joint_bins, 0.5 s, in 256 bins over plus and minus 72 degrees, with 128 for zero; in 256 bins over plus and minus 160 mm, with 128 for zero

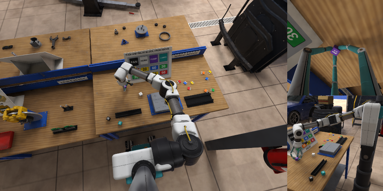R joints 68 9 -81 59 -121 76 114, 644 57 32, 20 1 -98, -44 90 -8, 25, tips 0 -17 198, 18 9 199, -18 9 199. Torso joints 493. Base. Camera 37 -15 1135, 40 -7 -91, -18 -98 0

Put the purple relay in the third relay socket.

132 129 129 132 130 133 129 16 128 128 128 128 128 128 128 128 128 128 128 128 128
